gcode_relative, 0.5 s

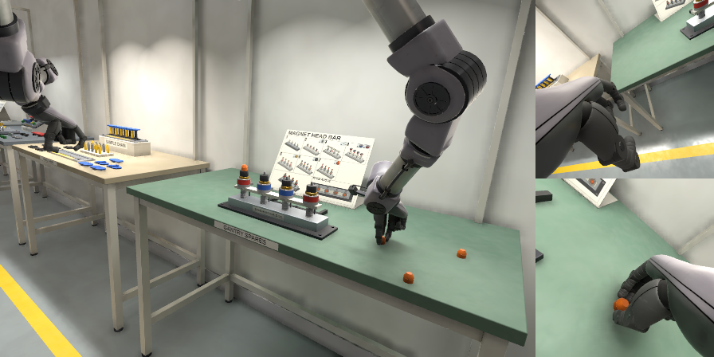R 189 -597 877, 0 0 -100, 51 -86 0, 20, tips 15 29 125, 22 65 125, 5 64 125, -11 40 66, -27 38 59. L 627 249 1066, 0 0 -100, -74 68 0, 26, tips 16 -18 109, 23 -75 110, 5 -43 74, -11 -40 66, -27 -38 59. Base. Camera -463 45 1235, 90 -38 -23, -38 -93 5

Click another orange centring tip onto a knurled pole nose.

T1 G91 G1 X8.6 Y2.7 Z23.9 A0.0 B0.0 C0.0 S0.3
T1 M100 (thumb) 1.8 19.7 -7.3
T1 M100 (index) -1.3 -8.7 -2.5
T1 M100 (middle) 0.0 -9.9 -4.1
T1 M100 (ring) 0.2 0.0 -1.4
T1 M100 (little) 0.3 0.0 -2.0
T2 G91 G1 X0.0 Y0.0 Z0.0 A0.0 B0.0 C0.0 S26.3
